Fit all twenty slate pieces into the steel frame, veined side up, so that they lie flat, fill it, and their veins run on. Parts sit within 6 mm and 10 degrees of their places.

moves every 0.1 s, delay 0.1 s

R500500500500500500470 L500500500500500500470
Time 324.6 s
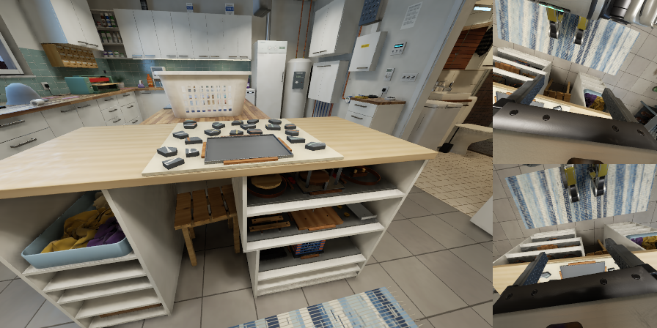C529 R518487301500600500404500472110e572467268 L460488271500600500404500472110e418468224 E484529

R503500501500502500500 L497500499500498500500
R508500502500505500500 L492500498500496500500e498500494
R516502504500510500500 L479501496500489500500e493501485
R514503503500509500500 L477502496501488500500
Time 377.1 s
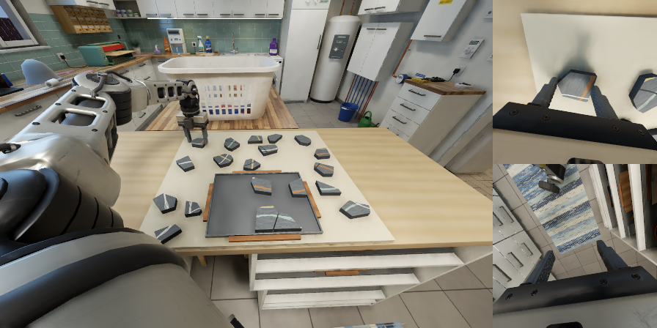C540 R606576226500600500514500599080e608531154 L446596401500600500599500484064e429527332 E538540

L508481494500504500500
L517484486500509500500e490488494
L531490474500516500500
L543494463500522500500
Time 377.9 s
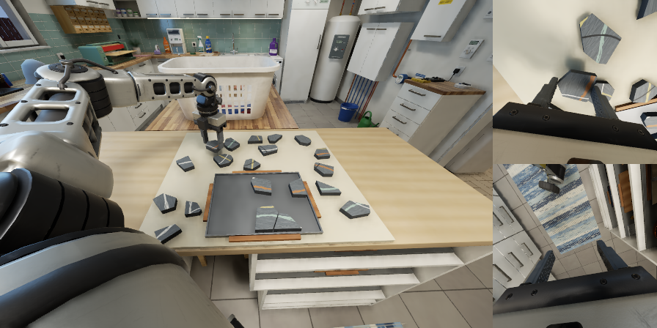C540 R606576226500600500514500599080e608530154 L473588379500600501581501441064e423522329 E538540

L554500454499528499500e519491508
L554499454499528500500
L555499454499528500500
L554500455500527499500
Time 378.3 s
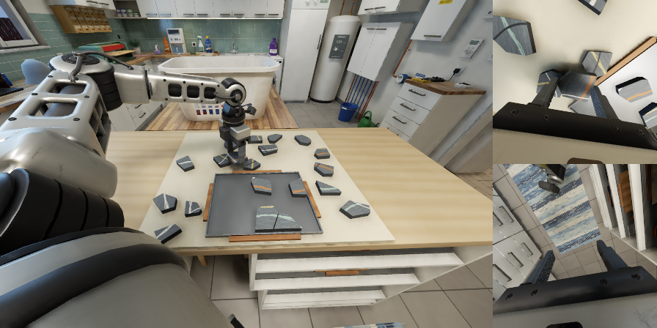C540 R606576226500600500514500599080e608530154 L493588362500600500555500416064e429519331 E538540

L553501455500527499500e541492510
L550501457500526500500e544491508
L543501463499522500500e540493505
L533501472499517500500
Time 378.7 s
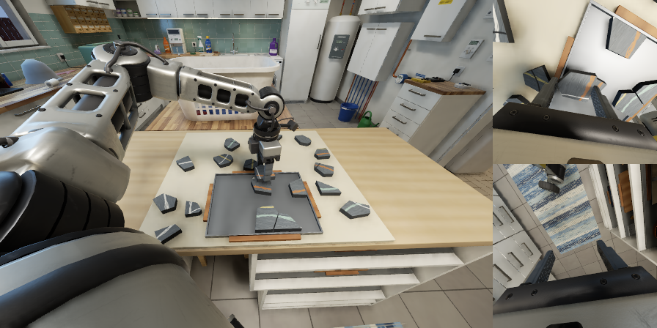C540 R606576226500600500514500599080e608531154 L518588342500600501514501401064e450515336 E538540

L520501483500510499500
L510500492500505499500
L503500497
hold
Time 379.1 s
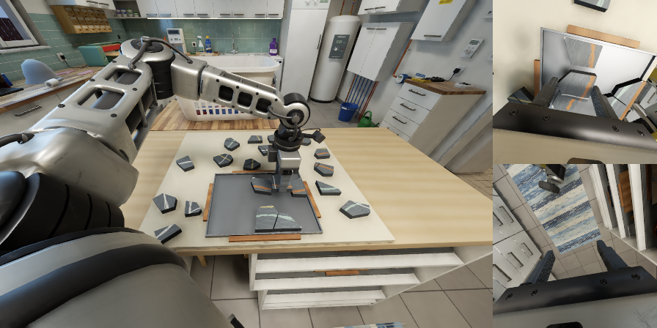C540 R606576226500600500514500599080e608530154 L526588335501600500500500400064e456515337 E538540

hold
hold
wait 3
L501503502
L502506504500500501500
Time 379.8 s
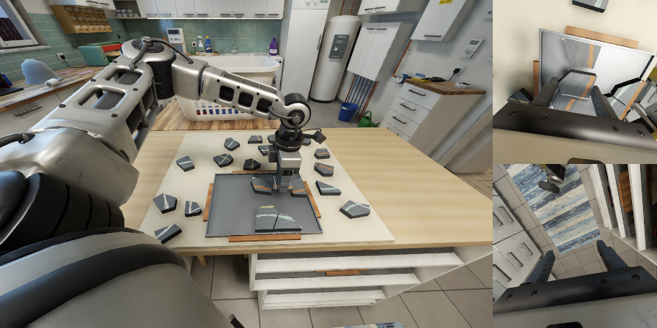C540 R606576226500600500514500599080e608531154 L526589336501600500500500400064e456515337 E538540

L501511503
L501513501
L501511500
L501506500
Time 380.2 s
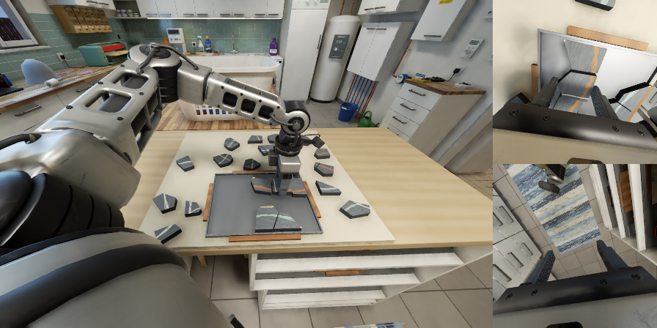C540 R606576226500600500514500599080e608530154 L526594336500600500500500400064e458517337 E538540

hold
L500501500500500500514
L500501500500500500507
hold
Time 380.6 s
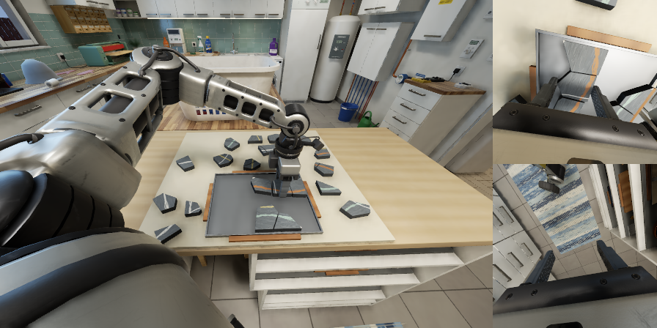C540 R606576226500600500514500599080e608531154 L526595336500600500500500400071e458518337 E538540

hold
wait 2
L500491500
L499483501500500500533
L498481502
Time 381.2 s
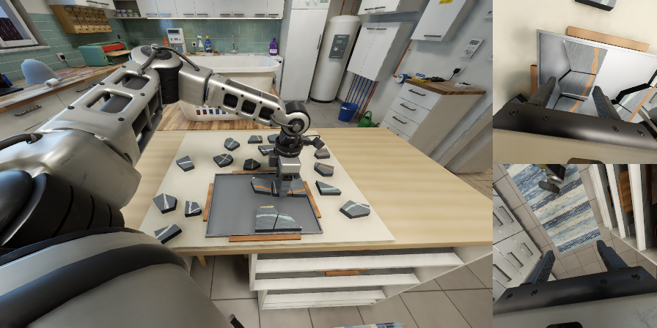C540 R606576226500600500514500599080e608530154 L526591337500600500500500400075e457516337 E538540

L496485505
L488490518500498500500
L478494532500496500500
L469498544500495500500e473502498
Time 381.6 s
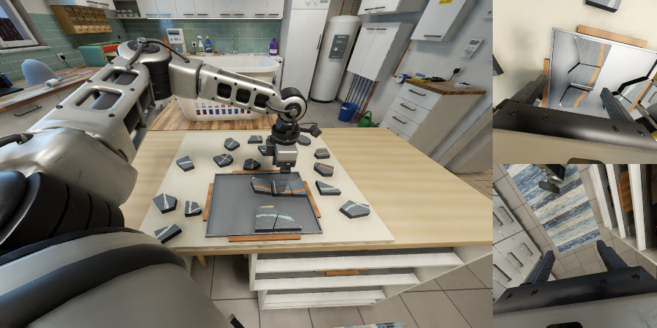C540 R606576226500600500514500599080e608531154 L521586344500600500503500400104e451516337 E538540

L464500551500494500500
L462501553500493500500
L461501554500493500500
L462501554500494500500
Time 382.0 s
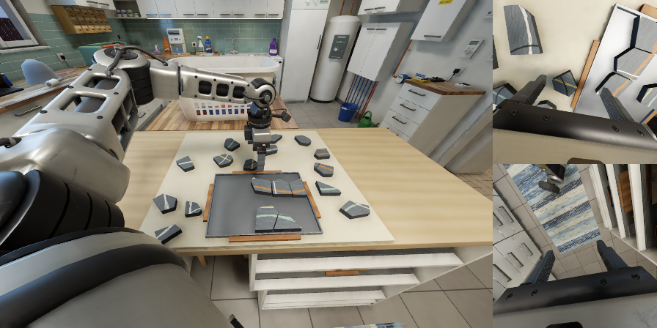C540 R606576226500600500514500599080e608531154 L505587366500600499513499401104e441519335 E538540

L462502554501494500500
L463504553501494500500
L464505551500494500500e508504502
L470506543500495500500e513506504
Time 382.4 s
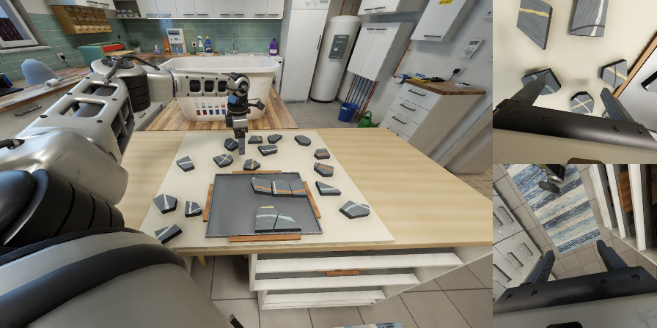C540 R606576226500600500514500599080e608531154 L491588385501600499520499402104e439521335 E538540

L478504534501496500500e514506504
L487504521e511506503
L494503511501499501500
L498502503501499501500
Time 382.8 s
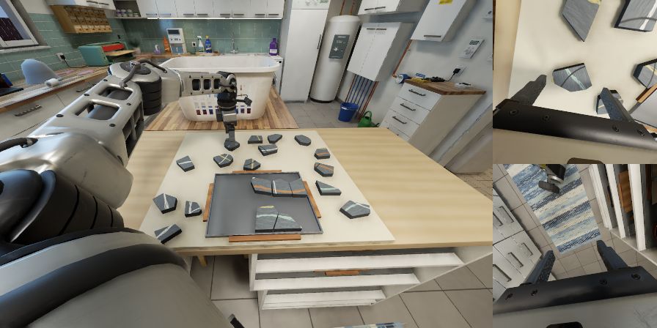C540 R606576226500600500514500599080e608531154 L482590398501600499525499403104e445524337 E538540

L500500501
hold
hold
hold
L500505500
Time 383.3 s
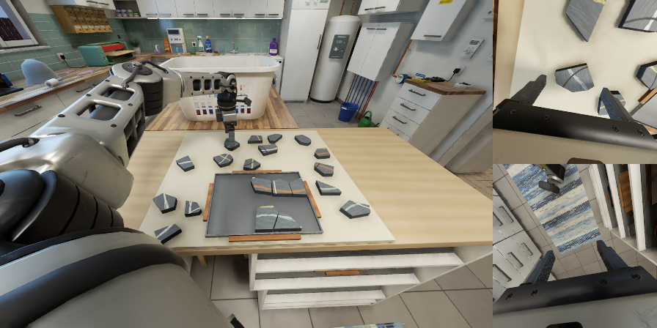C540 R606576226500600500514500599080e608530154 L482590398500600500526500403104e445524337 E538540

L500509500
L500511500
L501510500501500500494
L500508500
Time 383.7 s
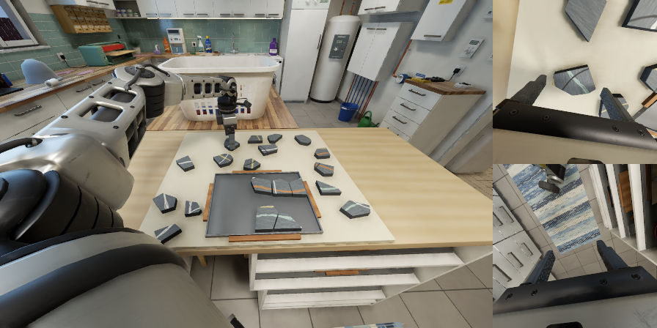C540 R606576226500600500514500599080e608530154 L482594398500600500526500403100e445525337 E538540

L500505500500500500500
hold
hold
hold
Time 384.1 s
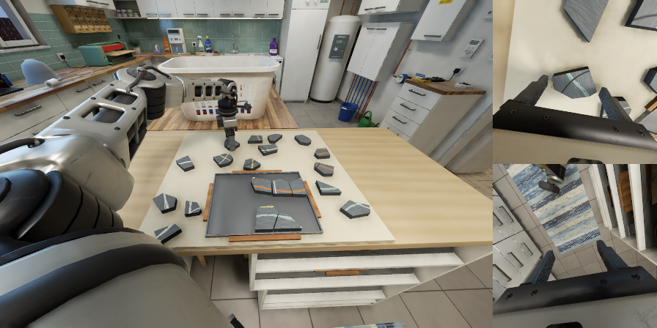C540 R606576226500600500514500599080e608530154 L482595398500600500526500403098e446526337 E538540

L500500500500500500496
hold
L500500500500500500480
hold
hold
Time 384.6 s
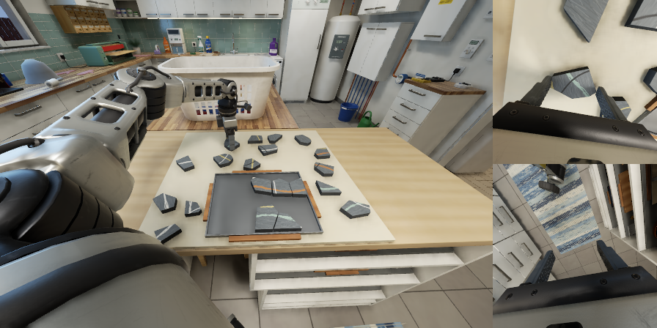C540 R606576226500600500514500599080e608530154 L482595398500600500526500403085e446526337 E538540

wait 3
L500492500
L500484498
L501480490500503500500
L503484478500506500500
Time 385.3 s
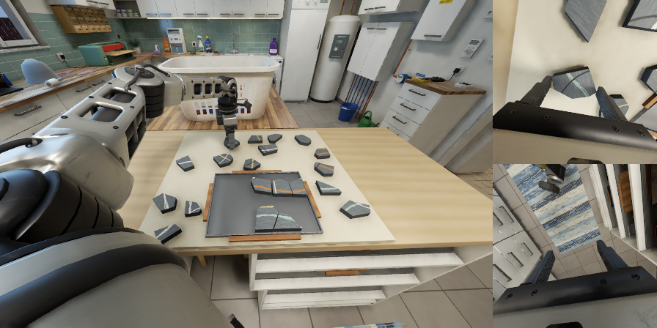C540 R606576226500600500514500599080e608530154 L482591398500600500525500403085e443524336 E538540

L506489461500510500500
L509494447500513500500
L511497437499516500500
L512499431499518499500
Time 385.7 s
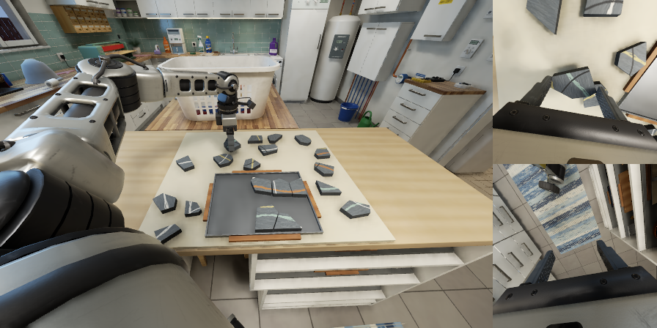C540 R606576226500600500514500599080e608530154 L485587380500600501509501400085e429521332 E538540

L512499428499519499500e477498489
L512499427499519500500
L513500427499519500500
L513501427499519500500
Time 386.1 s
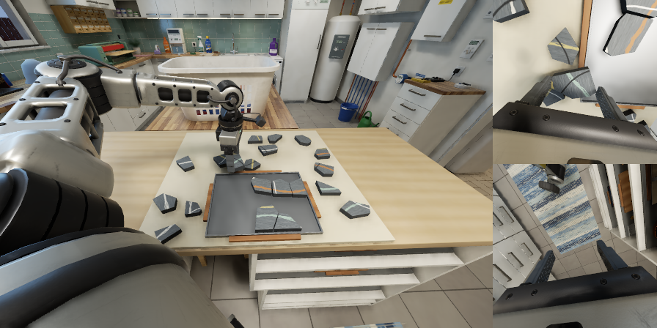C540 R606576226500600500514500599080e608530154 L490587353501600501485501401085e422521328 E538540

L512501429499519500500
L511501431499519500500
L510502440499516500500
L508502451499512500500e522489508
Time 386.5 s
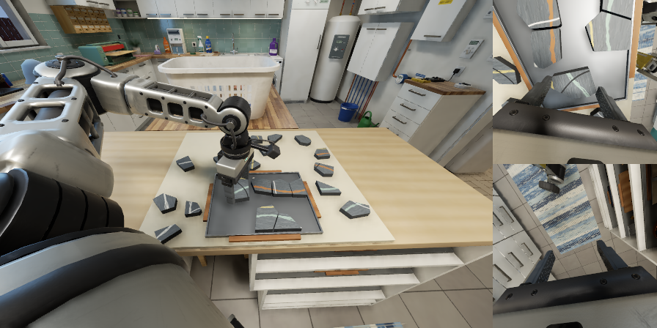C540 R606576226500600500514500599080e608531154 L495588320501600501455501410085e426520330 E538540

L506501469499508500500e518491506
L503501484499504500500
L501501494499502500500
hold
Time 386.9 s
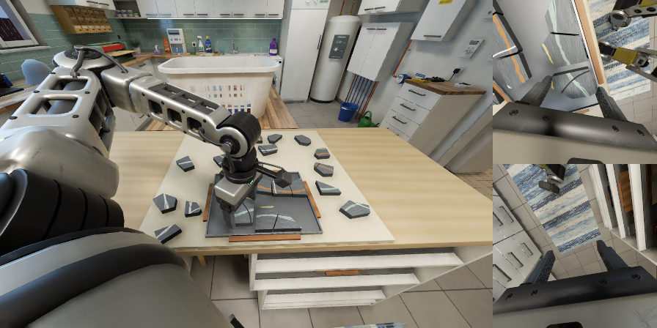C540 R606576226500600500514500599080e608531154 L497588309501600500447501415085e430518332 E538540

hold
hold
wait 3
L501502500500500501500
L502505500
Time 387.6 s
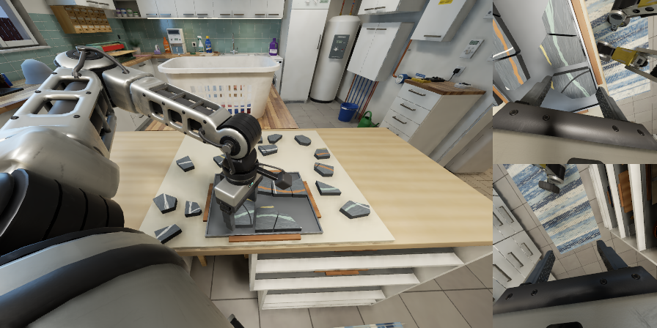C540 R606576226500600500514500599080e608531154 L498588308501600500446500416085e431518332 E538540

L502509500
L501511500
L501508499500499500500
L501504499
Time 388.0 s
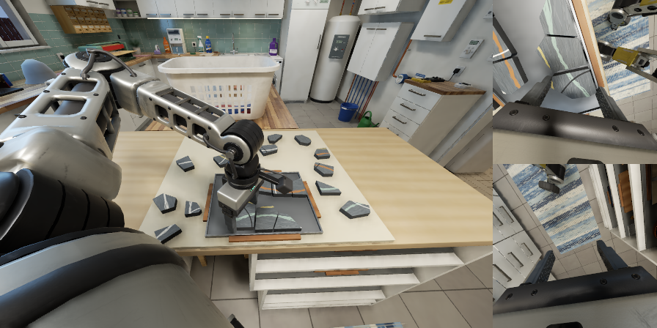C540 R606576226500600500514500599080e608531154 L498592308500600500446500416085e433519333 E538540

L501501498
L501501499500500500514
L501500500500501500507
L500500500
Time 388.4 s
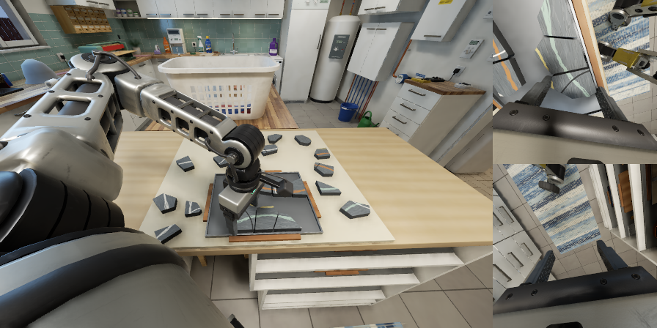C540 R606576226500600500514500599080e608531154 L499593308500600500447500415099e434519333 E538540

L500500500500500500500
hold
hold
L500484500
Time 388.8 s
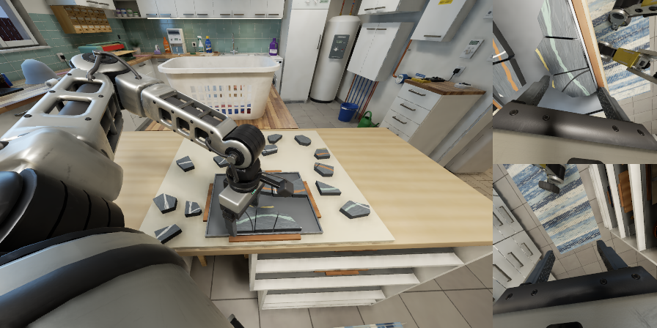C540 R606576226500600500514500599080e608531154 L499593308500600500447500415092e434519333 E538540

L499469500
L498464501500499500500
L494469504500496500500
L482477515500489500500
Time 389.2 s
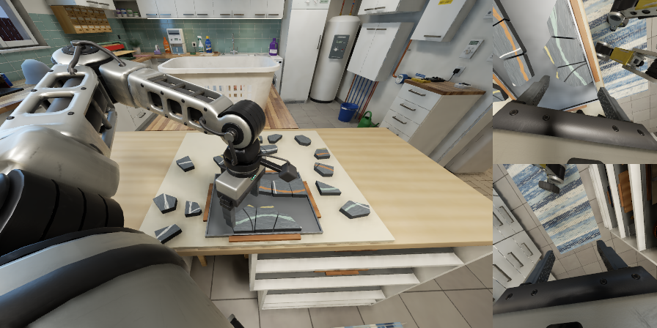C540 R606576226500600500514500599080e608531154 L498580309500600500449500414092e429515331 E538540

L469485525500481500500
L458493534500473500500
L454498537500470500500
L458500534500473500500
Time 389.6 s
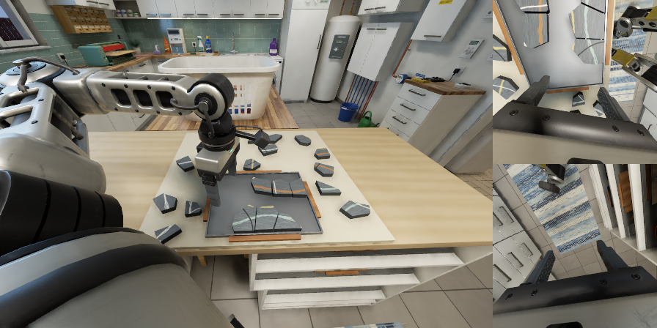C540 R606576226500600500514500599080e608531154 L482576322501600500482500402092e409525320 E538540

L466501527500479501500
L479501517500487501500
L490500509500494501500
hold
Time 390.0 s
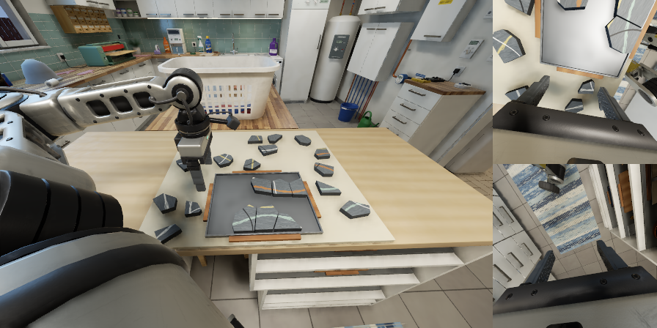C540 R606576226500600500514500599080e608531154 L472576329501600499503499400092e402531312 E538540

L499500501501499500500
hold
hold
hold
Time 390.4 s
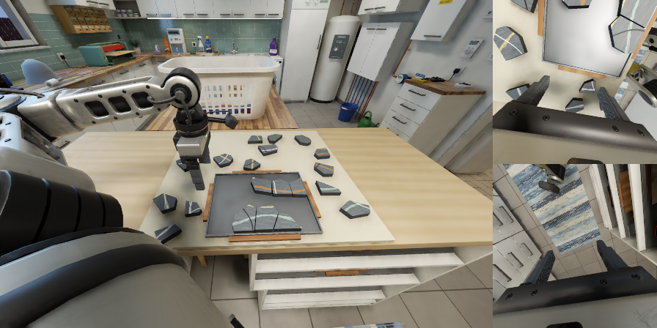C540 R606576226500600500514500599080e608531154 L471576329501600500504500400092e402531312 E538540

B500500504
B500500510
B500500518
B500500526
B500500534
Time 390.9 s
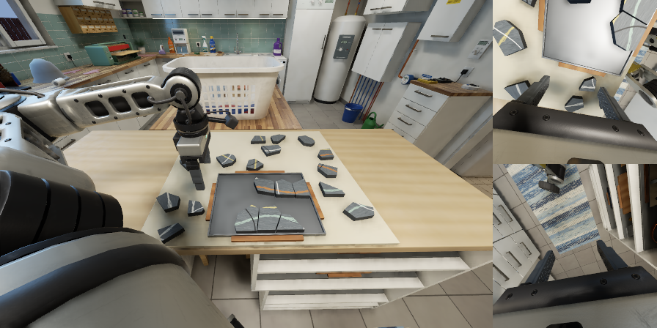C540 R606576226500600500514500599080e609531156 L471576329501600500504500400092e400531311 E538540

R500500501 B500500541
L499501500 B500500547
B500500553
B500500559
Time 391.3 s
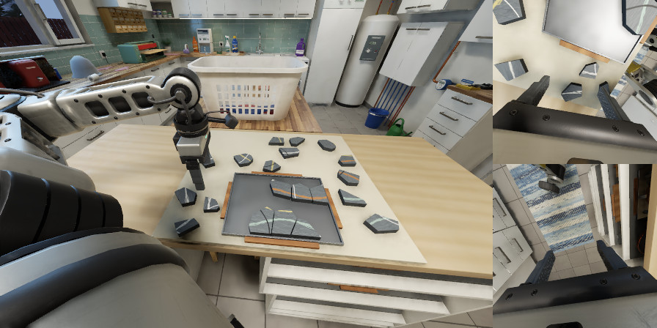C540 R606576226500600500514500599080e610530157 L471576330501600500504500400092e399531310 E538540

B500500565
B500500569
B500500574
R500500501 B500500577
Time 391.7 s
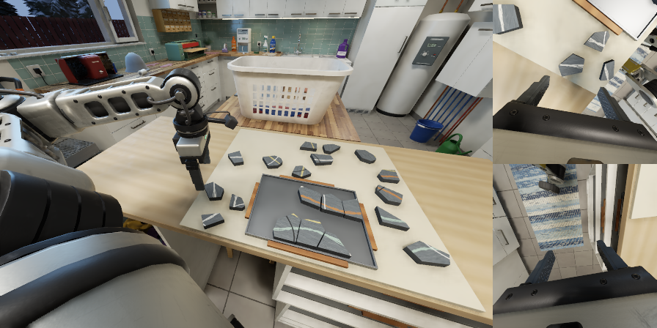C540 R606576226500600500514500599080e610530158 L471576329501600500504500400092e399531309 E538540

L499500500 B500500580
B500500583
B500500585
B500500585
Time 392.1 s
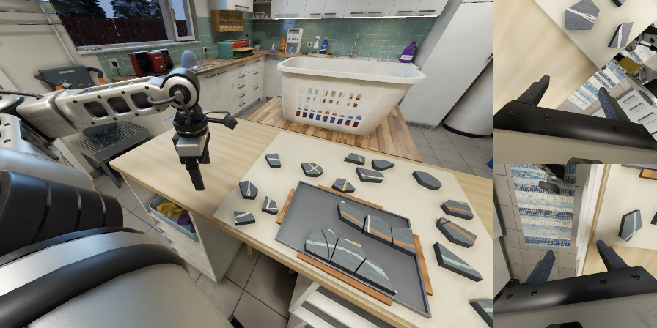C540 R606576227500600500514500599080e611530158 L471576329501600500504500400092e398531309 E538540

B500500585
B500500585
B500500584
B500500581
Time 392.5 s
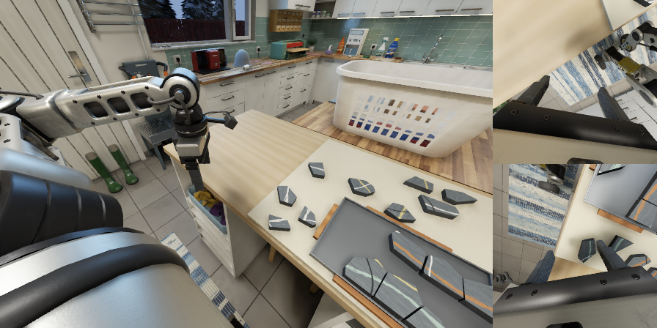C540 R606576227500600500514500599080e610530158 L471576329501600500504500400092e398531309 E538540

B500500579
B500500576
B500500572
B500500567
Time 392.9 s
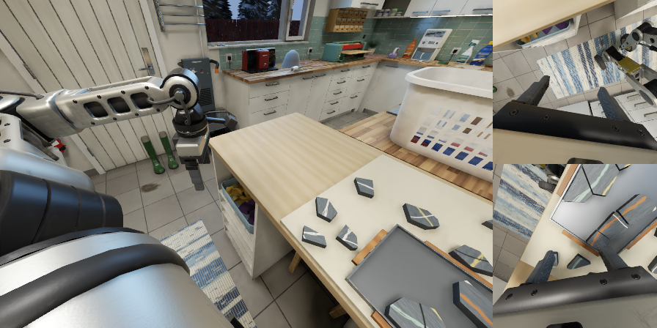C540 R606576227500600500514500599080e610530158 L471576329501600500504500400092e399531309 E538540

B500500562
R500500499 B500500557
L501500500 B500500551
B500500544
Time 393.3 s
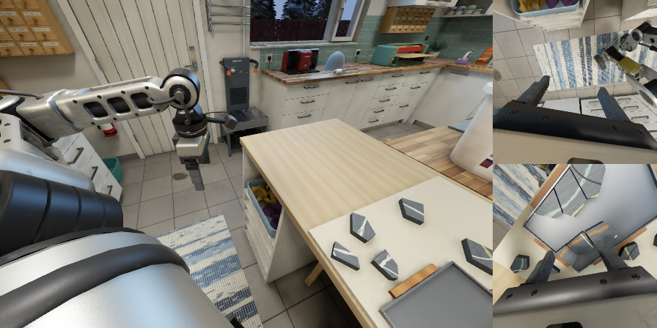C540 R606576226500600500514500599080e609530157 L471576329501600500504500400092e400531310 E538540

B500500537
B500500530
B500500523
R500500499 B500500515
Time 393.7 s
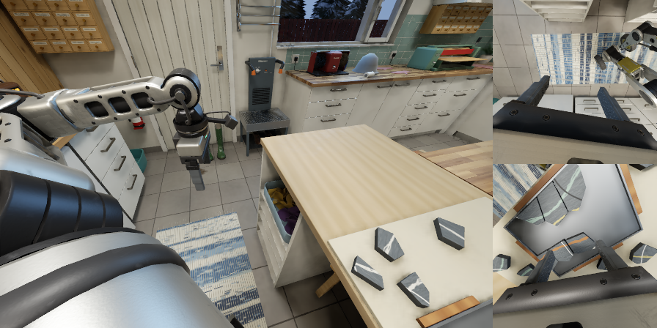C540 R606576226500600500514500599080e608530154 L471576329501600500504500400092e401531312 E538540

L501499500 B500500507
hold
hold
hold
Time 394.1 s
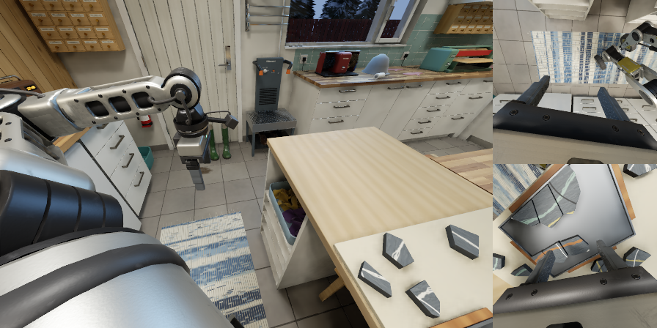C540 R606576226500600500514500599080e608530154 L471576329501600500504500400092e402531312 E538540

hold
E496500
E480500
E452500
E418500
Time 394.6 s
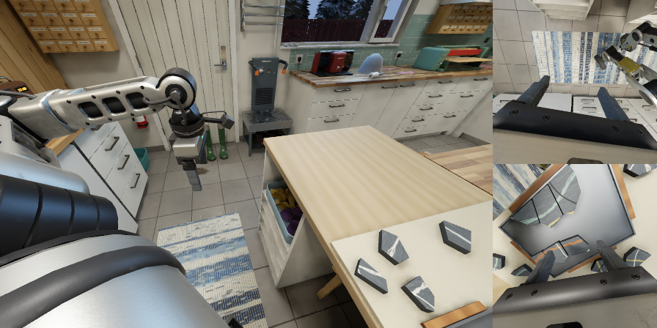C540 R606576234500600500507500600080e613530162 L464576327501600500511500401092e396531305 E534540

E387500
E365500
E353500
E353500
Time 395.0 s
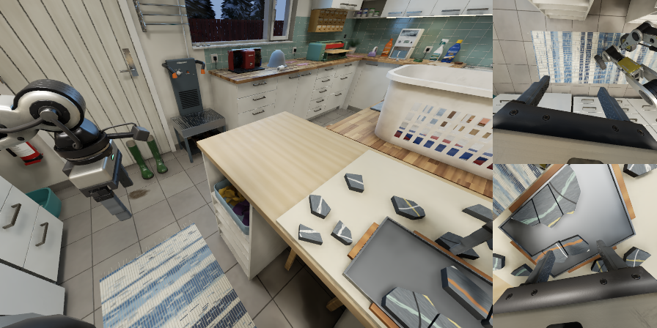C540 R594576278500600500464500593080e631530216 L425576302501600501552500415092e373531253 E509540

E365500
E388500
E421500
hold
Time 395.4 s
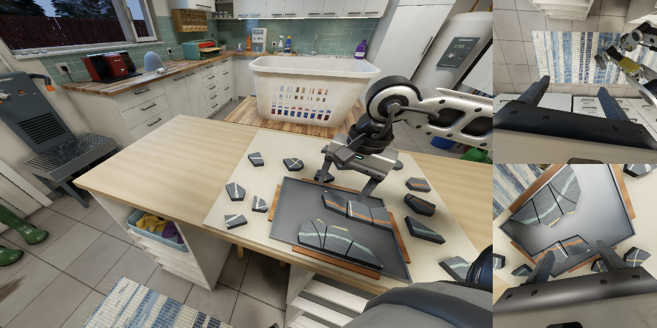C540 R549576322500600500418500557080e614530292 L397576247500600501591500459092e381531176 E475540

hold
hold
hold
hold
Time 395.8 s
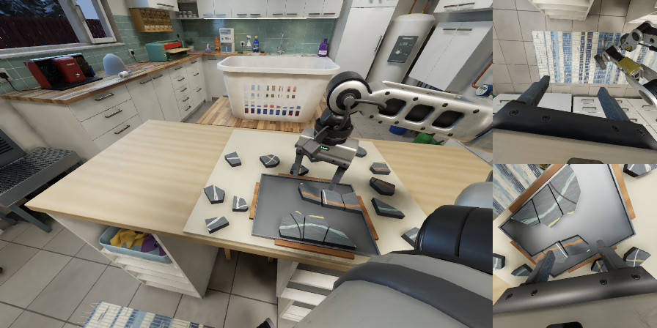C540 R543576325500600500414500551080e610530299 L396576239500600501594500465092e385531168 E471540

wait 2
R501500503500504500511
R504500508500510500500
R509500517500522500500
R513500526500535500500
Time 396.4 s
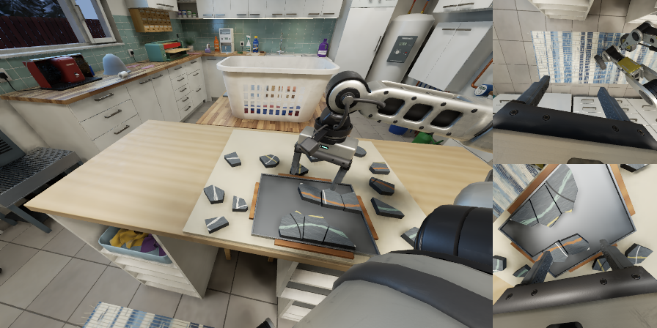C540 R544576327500600500420500560091e610531299 L396576239500600501594500465092e385531168 E471540

R516500534500544500500
R518500537500548500500
R519500538500549500500
R519500538500549500500
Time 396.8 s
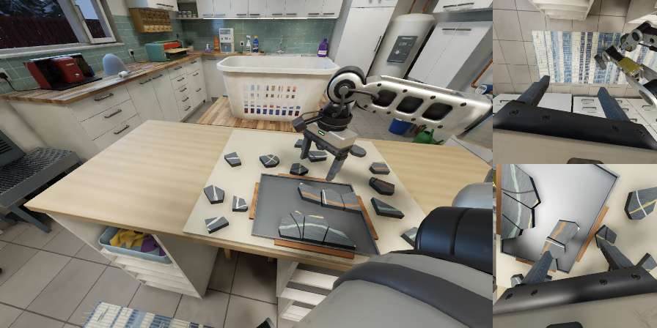C540 R551576342499600500473500596091e609529300 L396576239500600501594500465092e385531168 E471540

R518500538500550499500
R518501538501550499500
R518504538501550499500
R519508538501549500500
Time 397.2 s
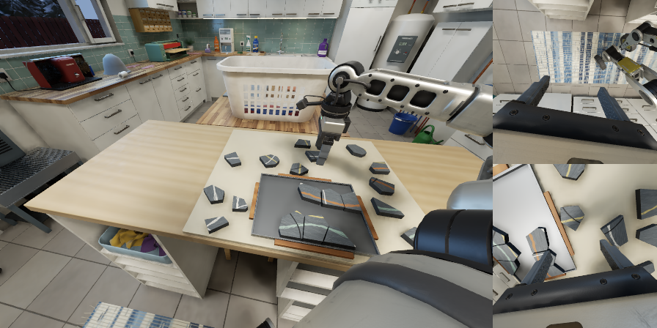C540 R559577358500600500545500589091e606526305 L396576239500600501594500465092e385531168 E471540

R518514538501548500500
R517520536500546500500
R514522530500540500500
R511522523501531500500
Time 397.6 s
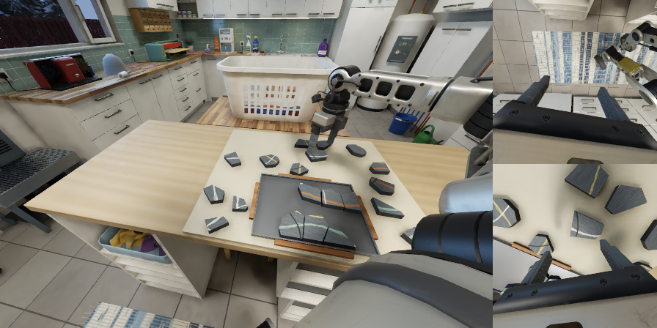C540 R566583374500600499592501540091e599523311 L396576239500600501594500465092e385531168 E471540

R507517514501519500500
R504512507501509500500
R501506503
hold
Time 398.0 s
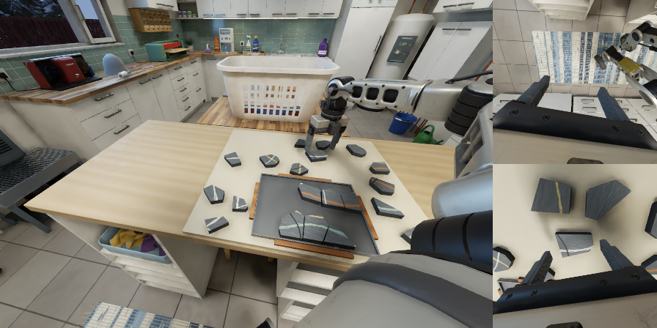C540 R569590379500600500599500516091e597524313 L396576239500600501594500465092e385531168 E471540

hold
hold
hold
R501504500499500499500
R501509499
